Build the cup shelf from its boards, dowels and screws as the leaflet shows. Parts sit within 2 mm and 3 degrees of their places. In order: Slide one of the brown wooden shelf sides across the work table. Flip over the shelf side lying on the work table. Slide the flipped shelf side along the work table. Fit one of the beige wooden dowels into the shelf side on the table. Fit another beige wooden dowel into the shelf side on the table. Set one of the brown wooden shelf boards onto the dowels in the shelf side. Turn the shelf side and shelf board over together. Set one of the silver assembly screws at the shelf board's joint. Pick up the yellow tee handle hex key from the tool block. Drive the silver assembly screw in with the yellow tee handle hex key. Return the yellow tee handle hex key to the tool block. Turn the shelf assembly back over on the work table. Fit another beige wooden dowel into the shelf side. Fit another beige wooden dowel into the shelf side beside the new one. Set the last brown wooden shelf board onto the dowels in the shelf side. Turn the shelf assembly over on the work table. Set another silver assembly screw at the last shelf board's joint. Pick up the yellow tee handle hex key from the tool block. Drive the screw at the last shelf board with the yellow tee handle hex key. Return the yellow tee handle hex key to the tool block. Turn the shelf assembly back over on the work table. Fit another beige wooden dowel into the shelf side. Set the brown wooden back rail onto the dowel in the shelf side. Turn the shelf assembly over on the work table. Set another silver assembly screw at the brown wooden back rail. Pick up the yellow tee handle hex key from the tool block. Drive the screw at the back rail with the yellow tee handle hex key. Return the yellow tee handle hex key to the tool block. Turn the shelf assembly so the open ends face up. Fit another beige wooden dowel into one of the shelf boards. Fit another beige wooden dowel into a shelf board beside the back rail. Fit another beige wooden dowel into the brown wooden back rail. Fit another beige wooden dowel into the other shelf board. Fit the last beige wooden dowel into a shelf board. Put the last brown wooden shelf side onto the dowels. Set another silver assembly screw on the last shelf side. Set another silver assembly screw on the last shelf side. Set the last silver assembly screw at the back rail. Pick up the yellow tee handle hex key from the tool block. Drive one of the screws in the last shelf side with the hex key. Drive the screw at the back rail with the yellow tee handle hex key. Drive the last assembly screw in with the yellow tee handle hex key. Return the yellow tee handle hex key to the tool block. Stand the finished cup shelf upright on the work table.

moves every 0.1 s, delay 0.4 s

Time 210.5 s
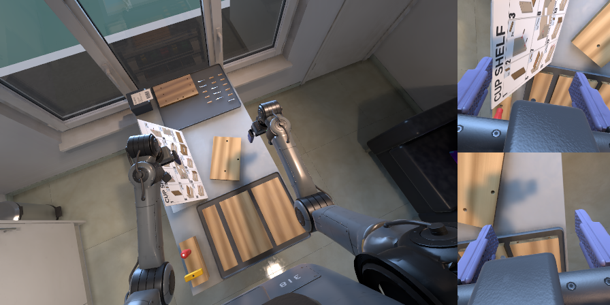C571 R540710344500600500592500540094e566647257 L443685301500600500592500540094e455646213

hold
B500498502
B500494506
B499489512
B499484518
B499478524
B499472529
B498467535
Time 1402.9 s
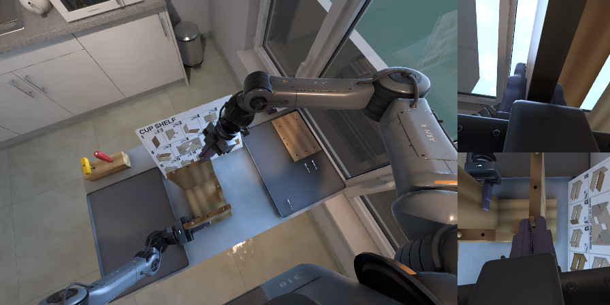C570 R480657302447577464443499582006e589588316 L482708254591498541459500591021e409632200

hold
R500502500
R500502500
hold
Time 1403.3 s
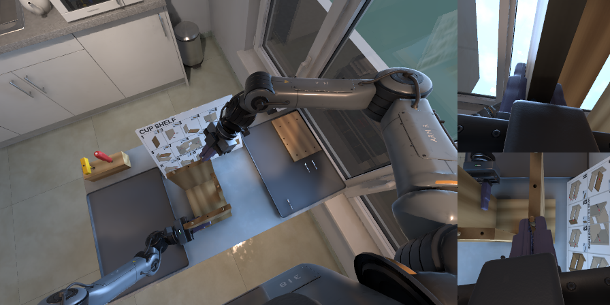C570 R480657302446577465443498582006e590588316 L482708254591498541459500591021e409632200

R500501500
R500502500
R500502500
R500502500
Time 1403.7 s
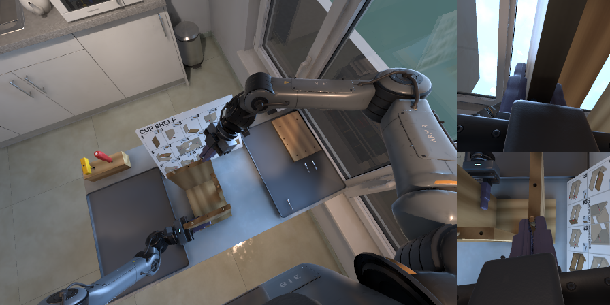C570 R480658302446577465443498582006e590589316 L482708254591498541459500591021e409632200

hold
R499502500
R500503500
R500504499
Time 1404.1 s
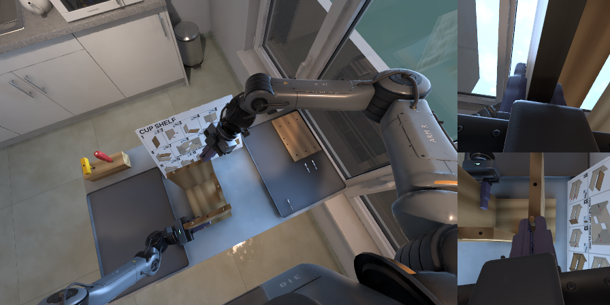C570 R480659302446577465443498582006e589589316 L482708254591498541459500591021e409632200

R499505500
hold
R500505499
hold
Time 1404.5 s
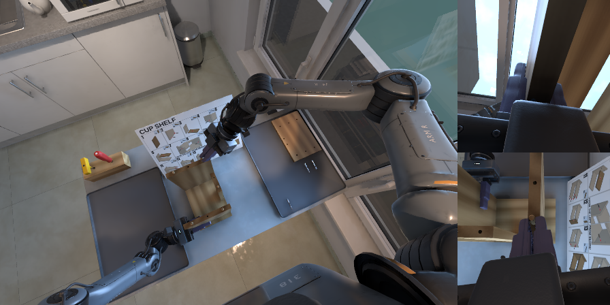C570 R480659302446576465443498582006e590589316 L482708254591498542458500591021e409632200

R500505500
hold
R500500500500500500500
hold
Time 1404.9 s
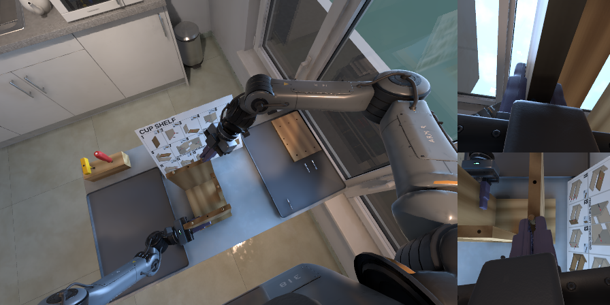C570 R480660302446576464443498582006e590589316 L482708254591498542458500591021e409632200

R499500500
hold
hold
hold
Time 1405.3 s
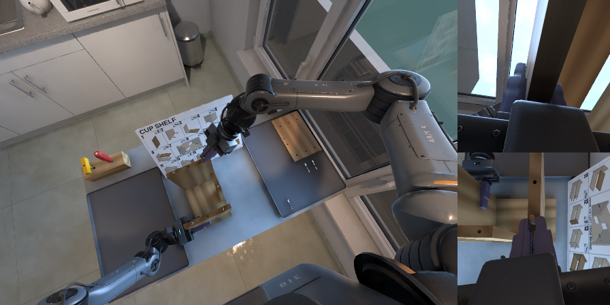C570 R481660302446576464443498582006e590589316 L482708254591499541459500591021e409632200

L500499500
R499501500500500500510
R499500499
R499500499501501499500
hold
R499500500500500500500
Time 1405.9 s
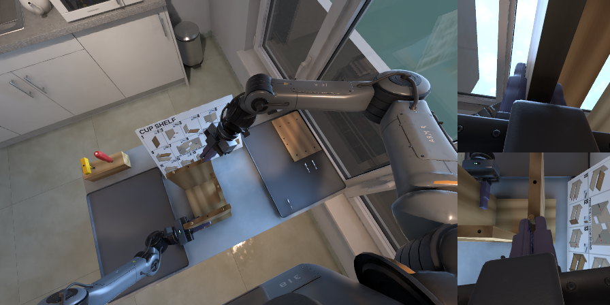C570 R480659302446576464443498582006e590589316 L482708254591498542458500591021e409632200

hold
hold
hold
R501500500
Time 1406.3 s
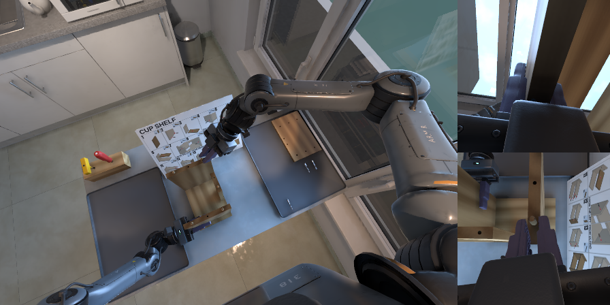C570 R480659302446577465443498582016e589589316 L482708254591499541459500591021e409632200

R501498500
R502497501500500500484
R503494502501500498500
R503491502503500495500
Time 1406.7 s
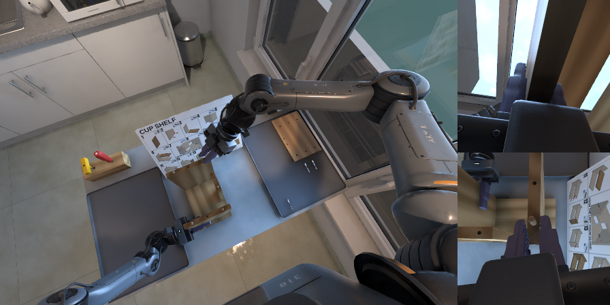C570 R480659302446577465443498582016e589589316 L482708254591499541459500591021e409632200

R500492500506500491500
R497494497508500487500
R495495497508501486500
R496495497508501486500
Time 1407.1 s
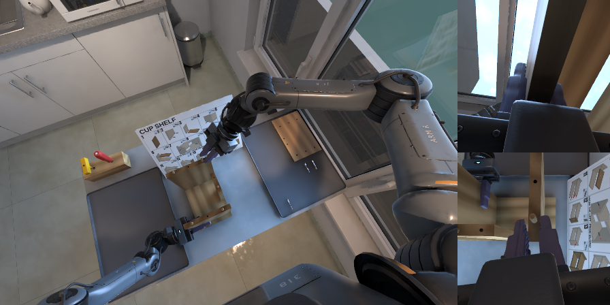C570 R481658302447578465443498582016e590588316 L482708254591499541459500591021e409632200

R497496497508500487500
R496497497508500488500
R498500498506500491500e472486502
R499503499503500494500
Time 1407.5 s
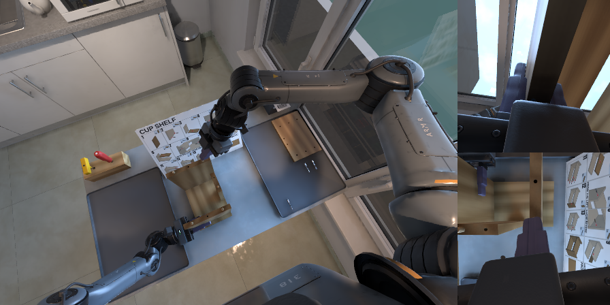C570 R480655302461588475444499583000e580583319 L482708254591499541459500591021e409632200

R500504500e491492501
R499504500 L500499500
Re499496500
hold
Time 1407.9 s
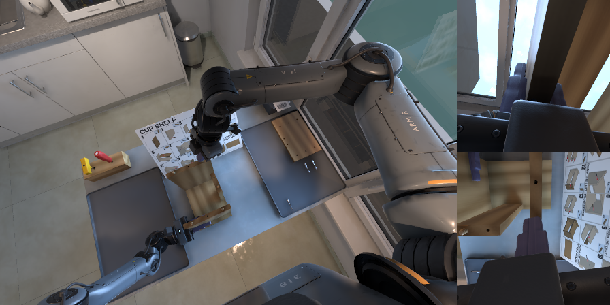C570 R479654300477596485444499583000e567577321 L482708254591499541459500591021e409632200

R500501500
hold
hold
hold
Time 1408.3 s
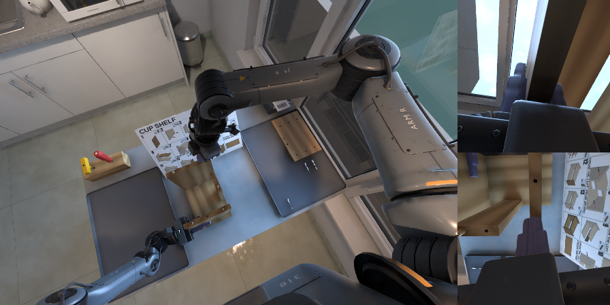C570 R479655301479597486444500583000e564574321 L482708254591499541459500591021e409632200

R500502500
R500505500
R500507500
R500509500
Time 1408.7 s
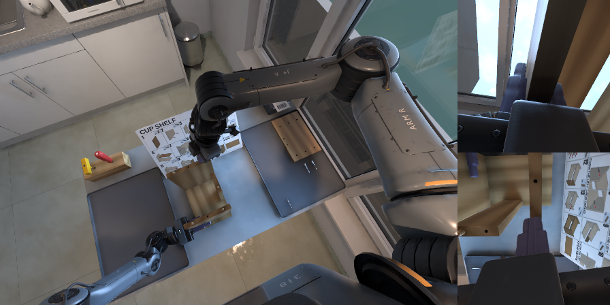C570 R479656300479597486444500583000e564575321 L482709254591499541459500591021e409633200

R500511500
R500513499
R501514498
R501515498
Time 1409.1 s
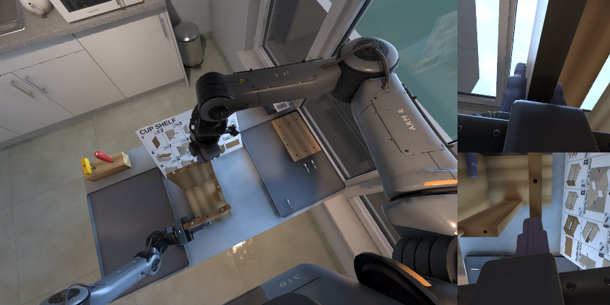C570 R479657301479597486444500583000e564576321 L482709254591498541459500591021e409633200

R501516498
R501516498
R502517498
R502517498
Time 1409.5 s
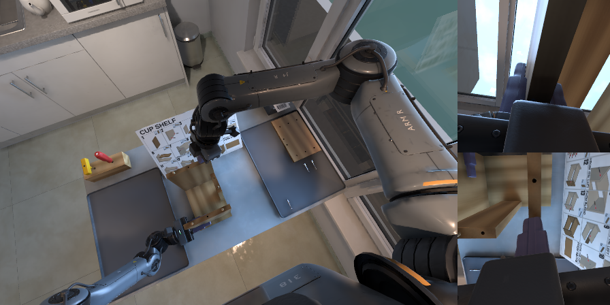C570 R479659301479597486444500583000e564577321 L482709254591499542458500591021e409633200

R502517498
R503518497
R503518497
R503518497
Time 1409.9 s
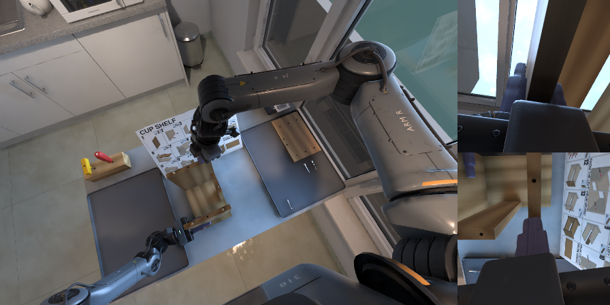C570 R479660301478597486444500583000e565577321 L482709254591499541458500591021e409633200

hold
R503518497
hold
hold
R501504498500500499500
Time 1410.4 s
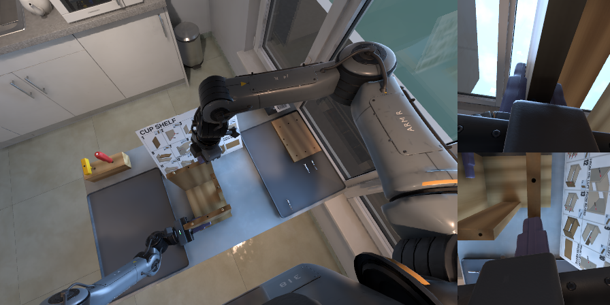C570 R479660301478596486444499583000e565578321 L482709254591499541459500591021e409633200

R502505497500500498500
R502500497
R502492498
R500487499
R500487500
R500492500
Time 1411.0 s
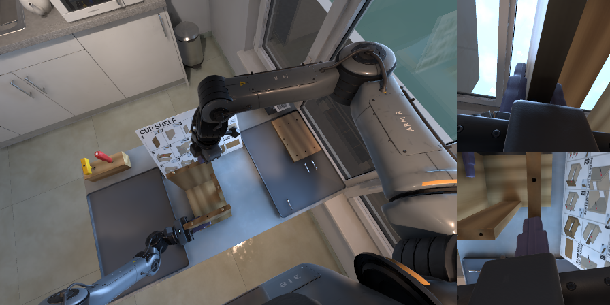C570 R479660301479597486444500583000e565577321 L482709254591499541459500591021e409632200

hold
hold
hold
hold
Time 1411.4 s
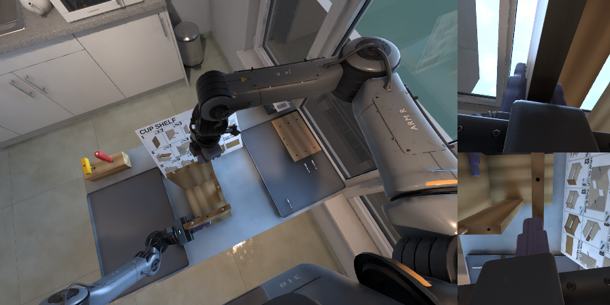C570 R479655300479597486444500583000e565575321 L482709254591499541459500591021e409632200

R507500503500499500540 L500500500500500500522
R516499506501498500540
R528499512501496500540
R536500517501493500540
R539504519502490499540 L496501498
R537508518503488499540e529494497 L490502495
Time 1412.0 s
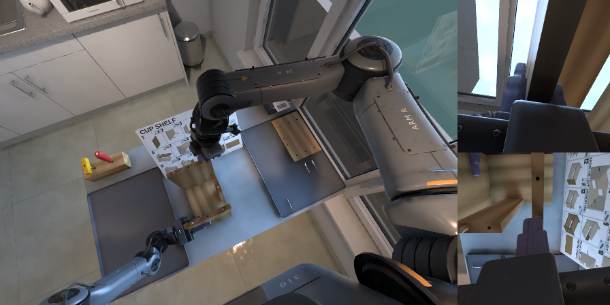C570 R481655301479597486443500582000e566575321 L482709254591498541459500591021e410633200

R535511518503485499538 L482501491
R536513521503484499500 L477501488
R537513522503483499500 L472501487
R538513521503483499500 L470500487
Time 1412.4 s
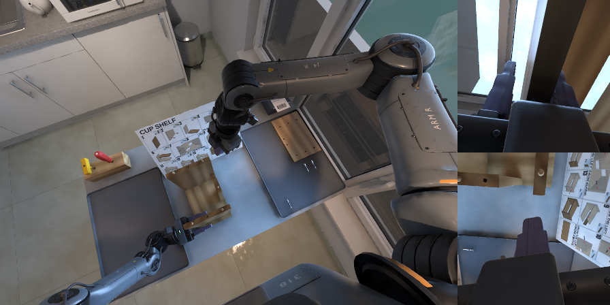C570 R495655308481597486435499576005e579573321 L481709254591498541459500591043e409633200

R537514522503483499500 L472498488500499500500
R536516521504483499500 L475493490499498501540
R535517519504484499500e516497495 L480482494498497503540
R533517518503485499500 L483470497497496506540
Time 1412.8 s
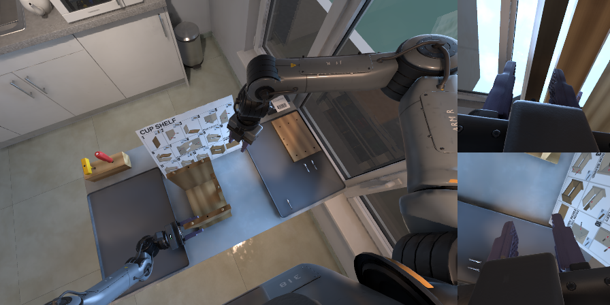C570 R511661317486598486419496558043e591572319 L472709249591499541459500591043e407631195

R532521516503486499500 L486461498495494507540
R534528514503487499500 L489456499494492508540e460441482
R534533513503487499500 L494455500493492508540e468444467
R533535513503487499500 L497455503494492509540
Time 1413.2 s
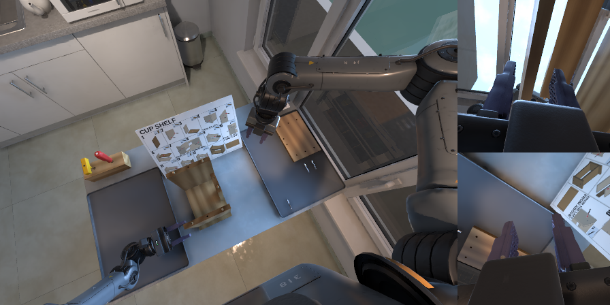C570 R528668326490599488406495535043e600572316 L461705245590502544456501590043e398625191

R533535513503488499500 L500455506494492510540
R533534513503488499500 L502455508493492509539
R532534511503487499500 L502457508493493509500
R531533511503487499500 L501461508494493508500
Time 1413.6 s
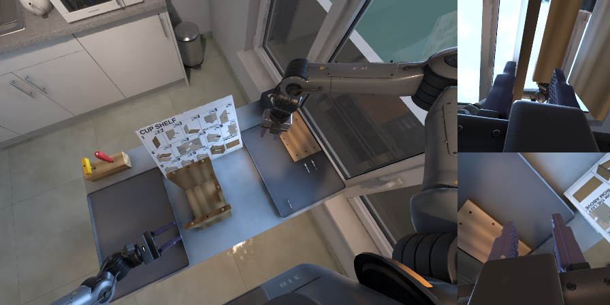C570 R542679333494599491401495514043e605574314 L456687244583517553446503584043e381600184

R530532510503488500500 L500471506496494506500
R530531509502489500500 L500481504498496504500
R531532509502489499500e497510499 L500491503
R530533510503488499500 L500497502500500500500
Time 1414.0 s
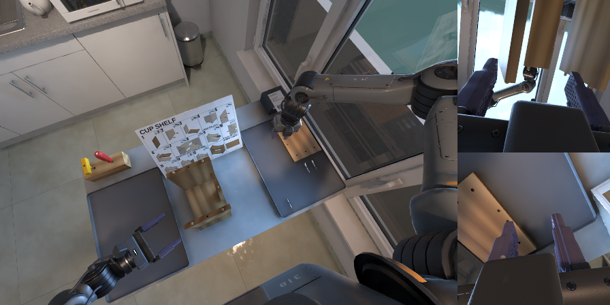C570 R557695338497600494400497494043e608579312 L456667247572535560435502576083e376581169

R527532510503489500500
R524531508502492500500
R519528507502494500500
R515525507502495500500
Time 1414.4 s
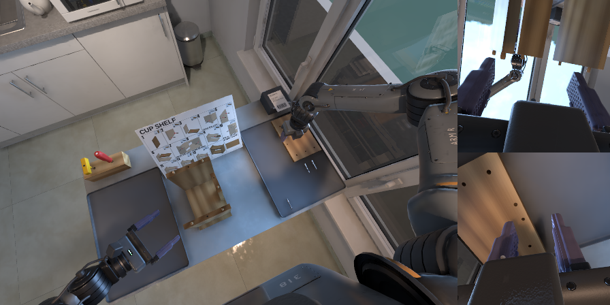C570 R571709343499600496403498476043e607584311 L456657249565542563430500572088e377575162

R512522505501496499500
R509519503
R505515502501499500500
R503512501
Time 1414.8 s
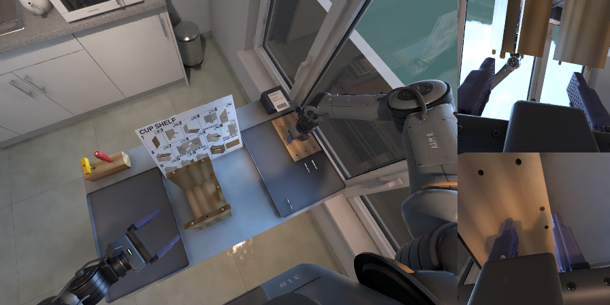C570 R581723347499600499407499463043e604592310 L456657250565542563430501572088e377575162

R502508501
R500505501
hold
hold
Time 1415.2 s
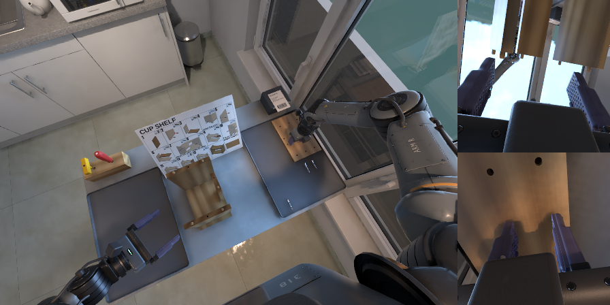C570 R585731349500600500409500459043e599599309 L456657250565542563430501572088e377575162

hold
R500501500
R500502500
R500503500
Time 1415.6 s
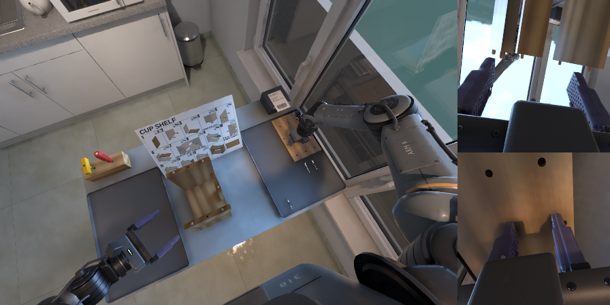C570 R586734349500600500409500459043e598601308 L456657250565542563430501572088e377575162

R500503500
R499503500
R499502500
hold
R500501500
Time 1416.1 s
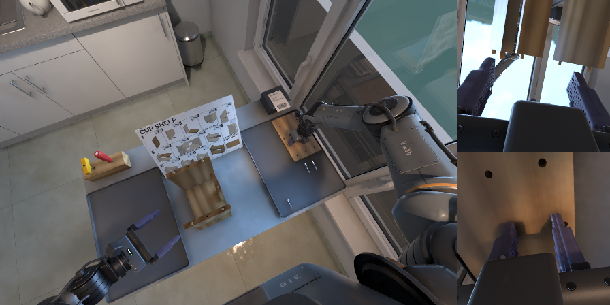C570 R586735349500600501409500459043e597602308 L456657250565542563430501572088e377575162

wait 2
R500502500
R500503500
R500504500
hold
R498504499
R496504498
R491504496
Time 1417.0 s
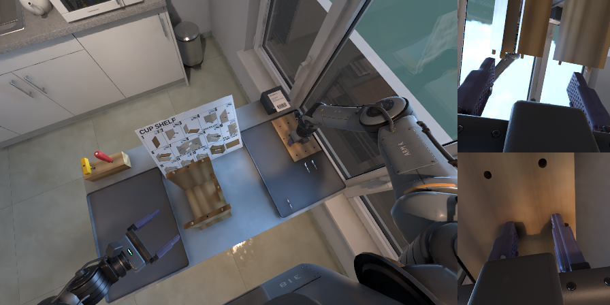C570 R586736349500600500409500459043e596603308 L456657250565542563430501572088e377575162

R486504493
R483504491
R483504490 L499500499
R483504490
R481505490
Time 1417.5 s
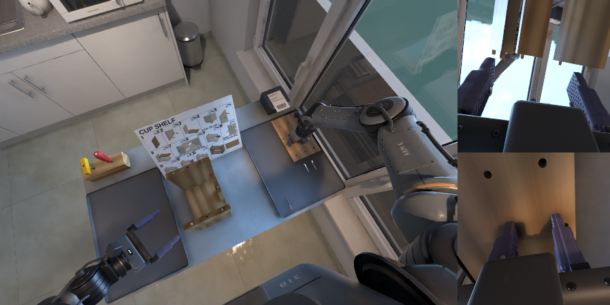C570 R585735349500600500409500459043e596603308 L456657250566542563430501572088e377575162

R482505490
R482505489
R483504489
R483504489
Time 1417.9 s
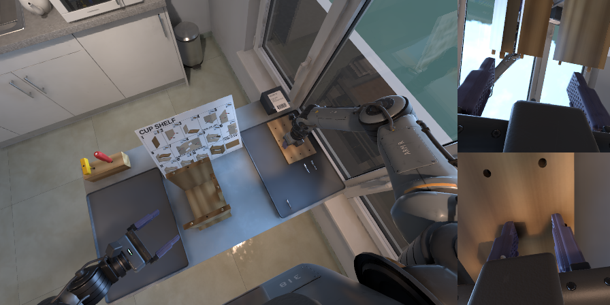C570 R578736345500600501409500459043e595602308 L456657250565542563430501572088e377575162

R482504490
R482505490
R483505490
R484505489
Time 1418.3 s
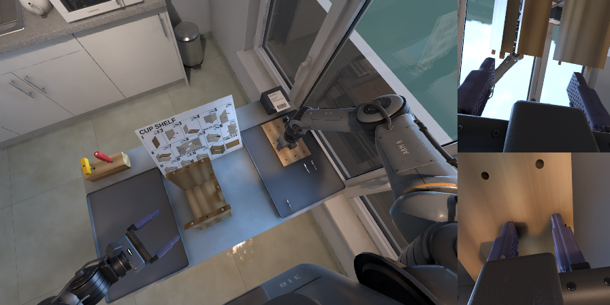C570 R571736342500600501409500459043e594602309 L456657250565542563430501572088e377575162

R484505489
R482505488
R483505489
R484505490
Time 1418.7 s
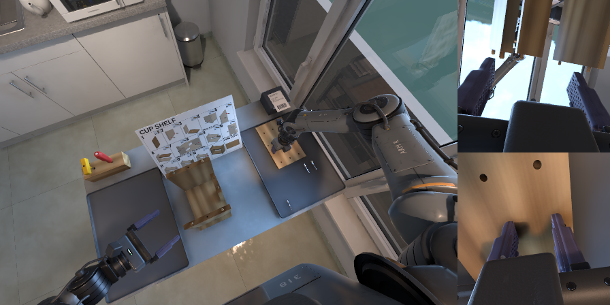C570 R563736339500600501409500459043e592603309 L456657250565542563430501572088e377575162

R485505490
R488505492
R494505495
hold
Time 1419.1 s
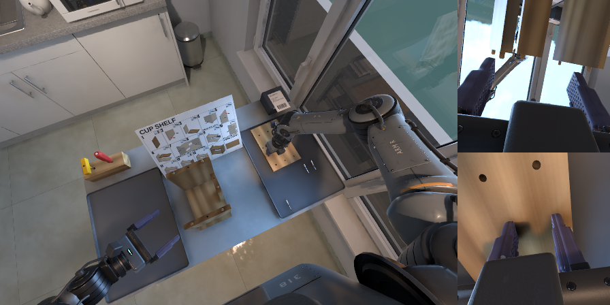C570 R557736335500600501409500459042e589603310 L456657250565542563430501572088e377575162

hold
hold
R497502496e497500498 L499498499e500497501
R497496496e497494498 L499492499e500491501
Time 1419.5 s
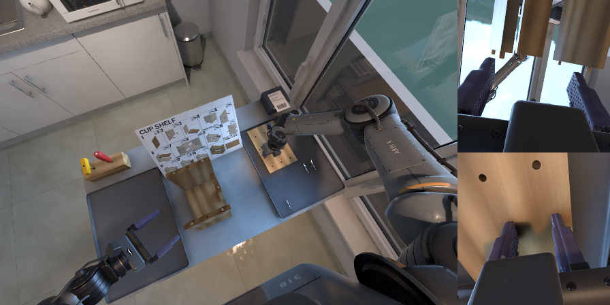C570 R553736333500600501409500459042e587604310 L456657250565542563430501572088e377575162

R499487498e498485499 L499484499e500483500
R501478502e501478501 L500478500e500478499
R501473502e504475502 L501474500e501476496
R500476500e503477501 L500476500e501478497
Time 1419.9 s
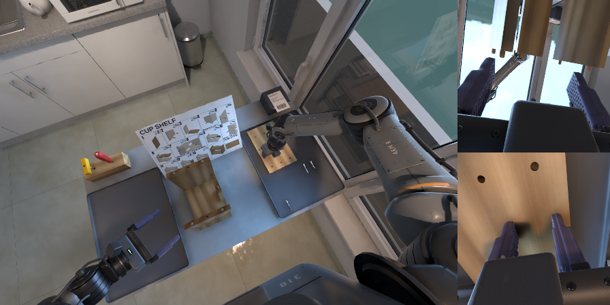C570 R552736332500600500409500459043e587605310 L456657249565542563430501572088e377575162

R500479500e501479500 L500479500e500479499
R500482499e499481500 L500481501e500481501
R500483500e498482499 L500484500e500482502
R500488500e496487498 L500489500e499485505
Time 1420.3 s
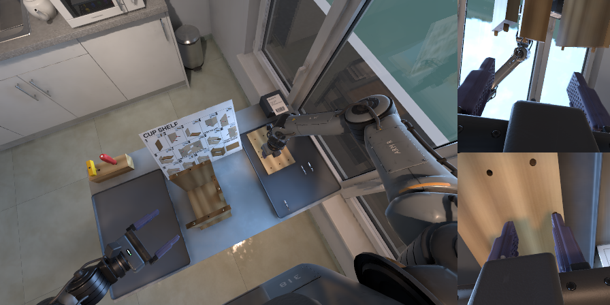C571 R552735330500600501408500460043e587605307 L455655247566542563431501572088e376575159

L500495500
hold
hold
hold
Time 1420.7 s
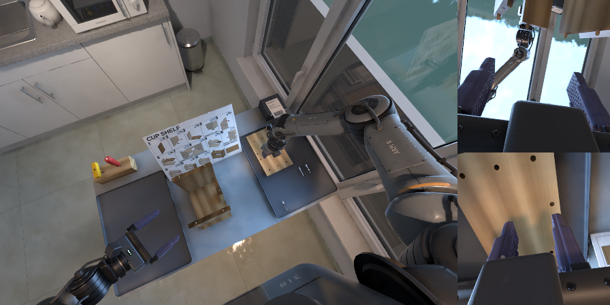C571 R555735332500600501408500460043e590604309 L458655250566542563431501572088e379574162

hold
hold
R499500499 B501500499
R497500499500499500500 B501499498
R495499498 B502498497
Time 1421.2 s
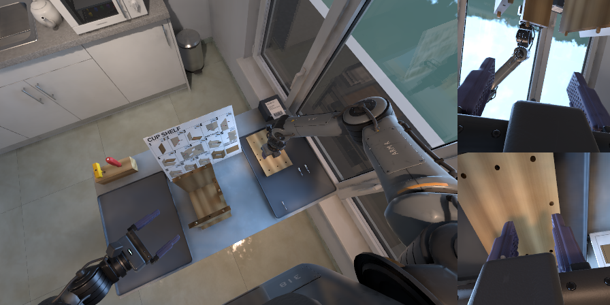C571 R551739328500600501409500459043e586607305 L455659245566542563431501572088e376577158

R495499497500499500500 B503497496
R494500497500499500500 B504497494
R493500496500499500500 B505496493
R491500494500498500500 B506496492
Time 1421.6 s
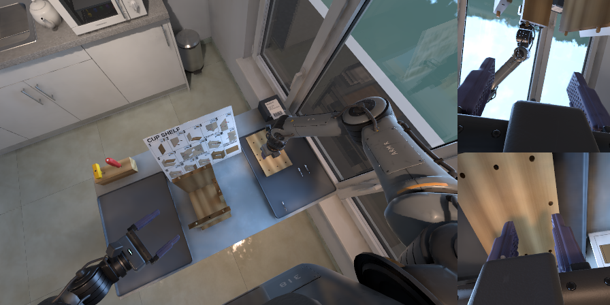C571 R550739328500600501409500459043e586607305 L455659246566542563431501572088e376577158

R490500494500498500500 B507495491
R489500493500498500500 B507494490
R489500493500498500500 B508494489
R488500492500498500500 B508494488
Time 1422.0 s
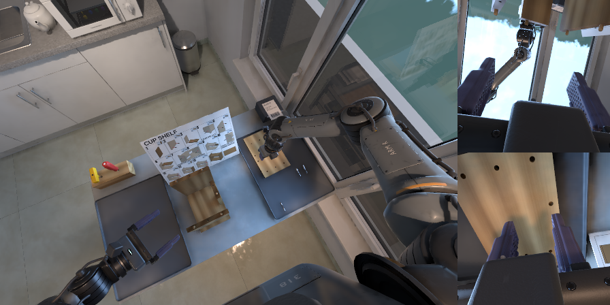C571 R547740329500600501409500458043e583609307 L454661249566542563431501572088e375578161

R485500491500497500500 B509493487
R485500489500497500500 B510492487
R485500490500497500500 B510492486
R484500489500497500500 B511491485
